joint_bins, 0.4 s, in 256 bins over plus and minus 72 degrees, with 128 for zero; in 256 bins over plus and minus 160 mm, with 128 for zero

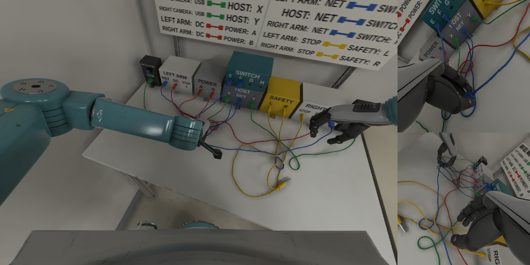R joints 57 96 -61 121 107 -47 -32, 372 -357 172, 0 0 -100, 65 76 0, 28, tips 15 25 124, 24 68 125, 6 69 125. L joints 81 17 -104 112 32 -78 88, 424 -5 63, 2 5 -100, -95 30 0, 10, tips 15 -34 124, 24 -59 126, 7 -60 125. Torso joints 352. Base. Head 0 55. Camera 125 0 547, 57 0 -82, 0 -100 0

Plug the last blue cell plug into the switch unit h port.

128 128 128 128 128 128 128 75 128 128 128 128 128 128 128 128 128 143 140 124 130 149 169 78 0 128 128 128 128 128 128 128 128 128 128 128 128 128 128 128
